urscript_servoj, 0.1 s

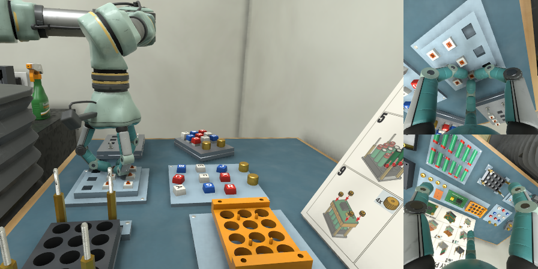R joints 122 53 -90 104 -119 141 91, 419 -293 1076, 0 0 -100, 0 100 0, 142, tips 0 -82 147, 71 41 147, -71 41 147. L joints 93 21 -99 122 -122 98 -109, 373 41 816, 0 0 -100, -100 0 0, 14, tips 0 16 132, 13 -7 133, -12 -7 133. Torso joints 256. Camera 456 -429 1025, 15 95 -28, 99 -15 4
servoj([2.1277, 0.9243, -1.5686, 1.8196, -2.0720, 2.4582, 1.5917]) # right
rq_move(0) # right
set_thumb([0.000, -0.082, 0.147]) # right
set_index([0.071, 0.041, 0.147]) # right
set_middle([-0.071, 0.041, 0.147]) # right
servoj([1.6202, 0.3607, -1.7240, 2.1254, -2.1323, 1.7167, -1.9026]) # left
rq_move(230) # left
set_thumb([0.000, 0.016, 0.132]) # left
set_index([0.013, -0.007, 0.133]) # left
set_middle([-0.012, -0.007, 0.133]) # left
set_torso([0.256])

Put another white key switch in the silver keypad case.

servoj([1.6276, 0.3606, -1.7185, 2.1260, -2.1223, 1.7211, -1.9052]) # left
rq_move(255) # left
set_thumb([0.000, 0.010, 0.129]) # left
set_index([0.005, -0.003, 0.127]) # left
set_middle([-0.004, -0.003, 0.127]) # left
